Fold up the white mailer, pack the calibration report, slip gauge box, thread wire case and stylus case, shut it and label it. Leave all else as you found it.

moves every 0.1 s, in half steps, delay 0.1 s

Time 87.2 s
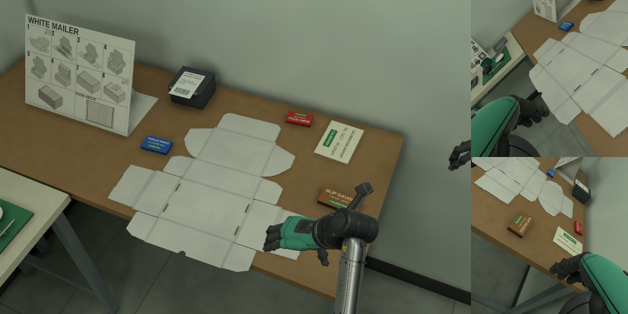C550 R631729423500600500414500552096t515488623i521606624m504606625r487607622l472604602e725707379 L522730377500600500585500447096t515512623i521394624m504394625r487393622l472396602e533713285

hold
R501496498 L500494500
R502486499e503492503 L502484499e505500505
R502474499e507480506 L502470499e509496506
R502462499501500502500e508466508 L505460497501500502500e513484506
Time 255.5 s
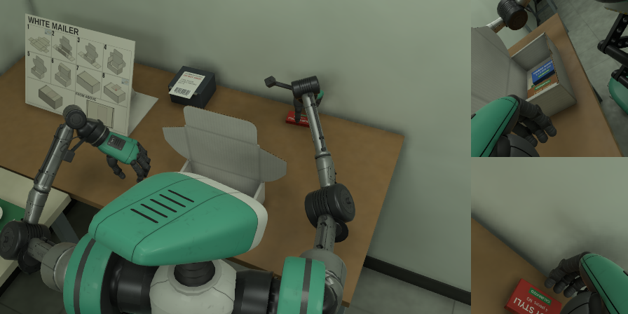C550 R535762516492600501531501595052t515515624i521581625m504582625r487584622l473585609e543739411 L416751448500600500402500521034t515477625i521429625m504429625r488428622l473426609e358750400

hold
R500500500
hold
R499508504
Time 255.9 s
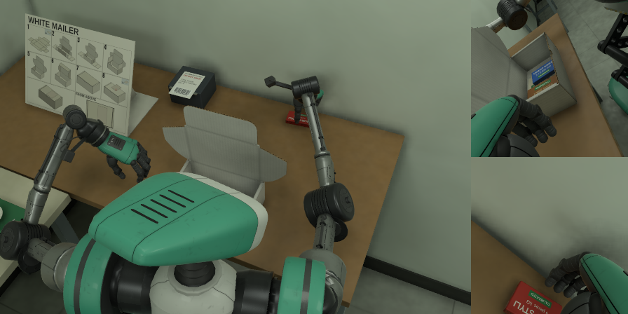C550 R536763516492600502532500595056t515511624i521582625m504583625r487584622l472585609e543739411 L417751448500600500402500521034t515477625i521429625m504429625r488428622l473426609e358750400

R499520510502500499500
R499528510
R500530506
R499526502
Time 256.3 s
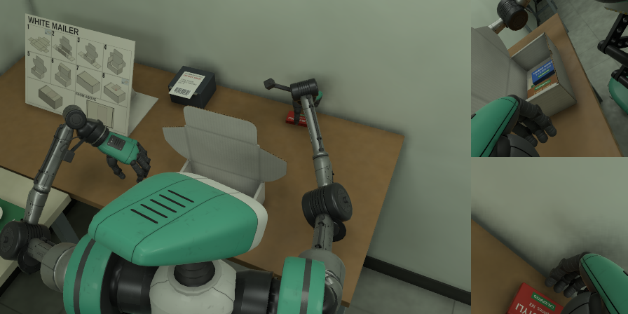C550 R535766518492600503532499595056t515511624i521582625m504583625r487584622l472585609e542739411 L416751448500600500402500521034t515477625i521429625m504429625r488428622l473426609e358750400

R500526500
R500520500
hold
L500500500
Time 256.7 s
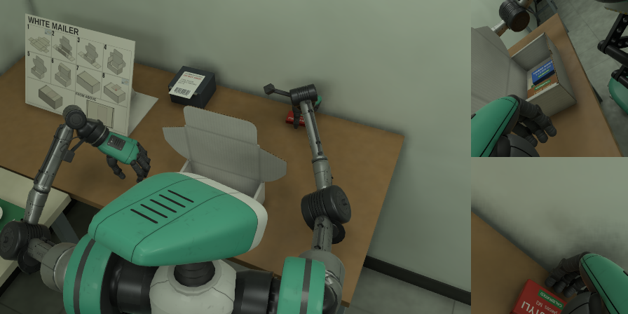C550 R535770518493600504532499595056t515511624i521582625m504582625r487584622l472585609e542741411 L416751448500600500402500521034t515477625i521429625m504429625r488428622l473426609e358750400

Rt500503500i500497500m500498501r500497500l500497500
Rt500509500i500492500m500492500r500492500l500491500
Rt500502500i500499500m500498500r500494500l500494500
Rt501511499i500496500m500496500r500495500l500496500
Rt501520496i500490498m500495499r500496500l500497500
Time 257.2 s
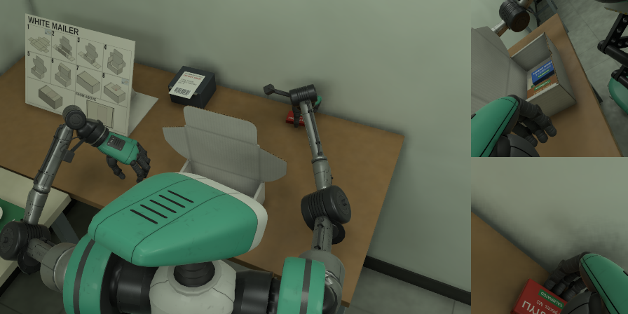C550 R535770518493600504532498595047t515515625i521577626m504579625r487577622l473578609e542741411 L416751448500600500402500521034t515477625i521429625m504429625r488428622l473426609e358750400

Rt502526494i500486498m500493499
R502504499i500486497m500492499r501495499l500497500
R502486494t501523494i500485497m500493499l500497500
R502468484m500493499r500495499
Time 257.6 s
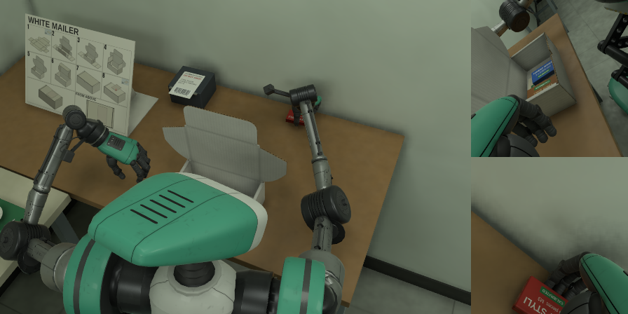C550 R535770518493600504532499595040t516521624i521576625m504576624r488575622l473575609e542741411 L416751448500600500402500521034t515477625i521429625m504429625r488428622l473426609e358750400

R511458457
R522466427
R529476406
R530480402499500502500
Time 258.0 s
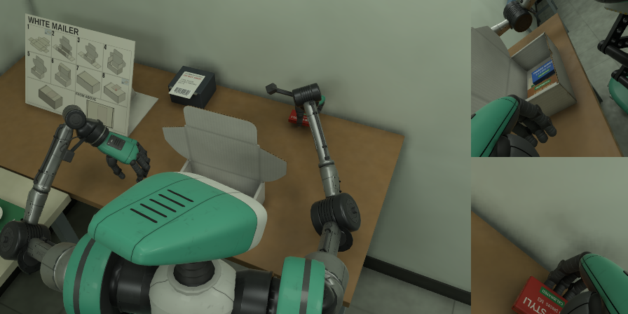C550 R538764510493600504532498595040t516521624i521576625m504576625r487575622l473573609e550747407 L416751448500600500402500521034t515477625i521429625m504429625r488428622l473426609e358750400

R532482403e566540445
R529482408
R518488441
R508494477
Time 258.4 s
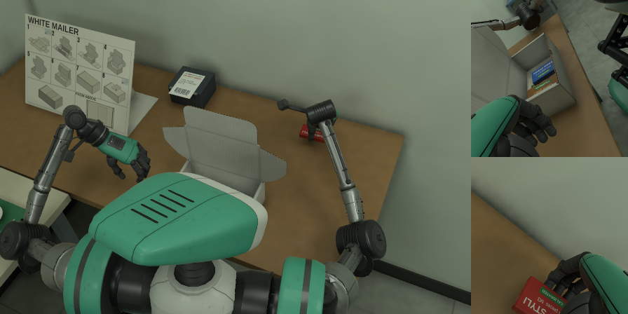C550 R544760490492600505532498595040t516521624i521576625m504576625r487575622l473573609e563757395 L416751448500600500402500521034t515477625i521429625m504429625r488428622l473426609e358751400

hold
hold
hold
R498490499 L501490498
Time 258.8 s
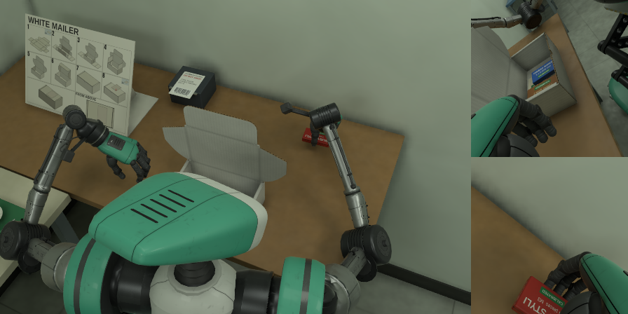C550 R545760487492600504532499595040t516521624i521576625m504576625r487575622l473573609e565757393 L416751448500600500402500521034t515477625i521429625m504429625r488428622l473426609e358750400

R499478498e490482497 L501478498e502482499
R501464498e485468494 L499468498502500501500e504468493
R501452498502500499500e484454490 L499456496e505456491
R499452496e484452491 L499452496e507454496
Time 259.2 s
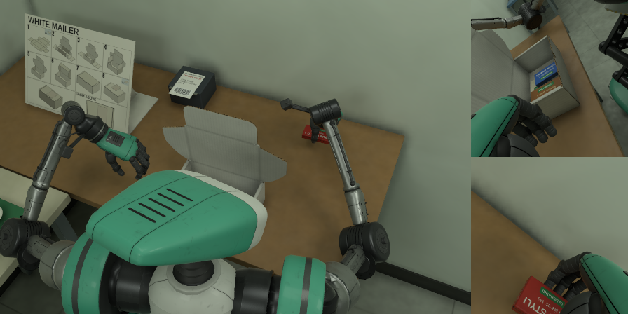C550 R545755487492600504532499595040t516521624i521576625m504576625r487575622l473573609e563753393 L416747448500600501402500521034t515477625i521429625m504429625r488428622l473426609e358747400

R501444498e485446494 L501446498e507450498
R500454500e488448493 L502452501e507454496
R500456500e488450493 L502456501e507456496
R500458500e488452493 L500456500e505456495
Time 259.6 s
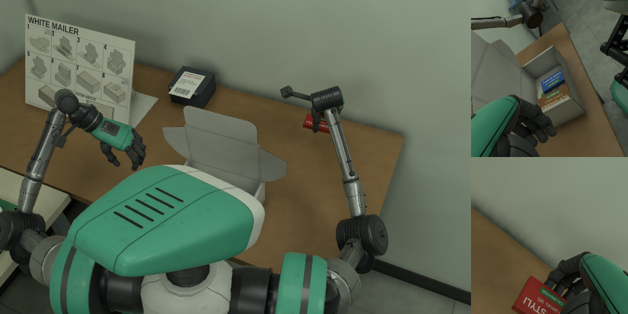C550 R545744487492600505532498595040t516521624i521576625m504576625r487575622l473573609e560742392 L416736447500600501402500521034t515477625i521429625m504429625r488428622l473426609e360737399

R500460500e489454493 L498460499e504458493
R500464500e490456491 L500462500e504460493
R500462500e490454491 L500462500e506460493
R500460500e490454491 L500462500e504458493
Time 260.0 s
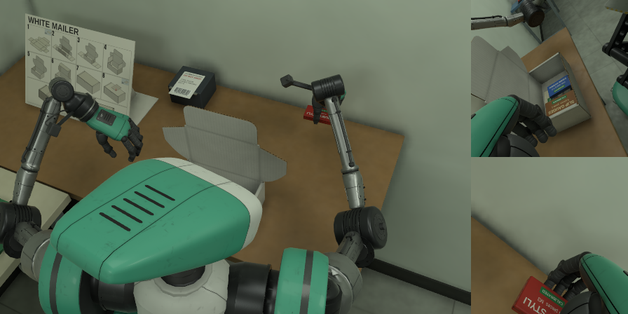C550 R545735487492600505532498595040t516521624i521576625m504576625r487575622l473573609e558732390 L416727448500600501402500521034t515477625i521429625m504429625r488428622l473426609e361727398

R501460498e489454493 L500460500e503458495
R501462498e489456493 L500462500e505460495
R500460500e489452495 L500458500e505458495
R500460500e489452495 L502460501e505456495
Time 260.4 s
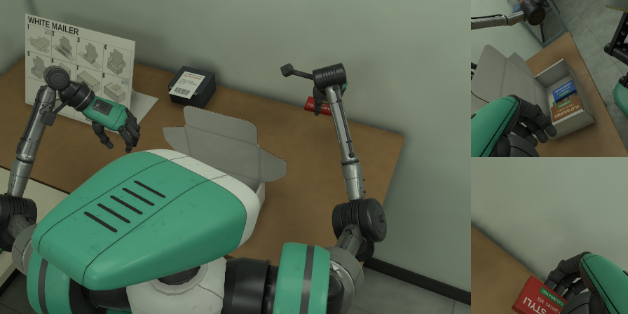C550 R545727487492600505532498595040t516521624i521576625m504576625r487575622l473573609e555722389 L416719448500600501402500521034t515477625i521429625m504429625r488428622l473426609e362718397

R500460500e489452495 L502458501e505456495
R500460500t499523494m501494499r501495499e489452495 L500458500e505456495
R500460500500500500500e489452495 L500458500e505456495
R500462500e489452495 L500460500e505456495
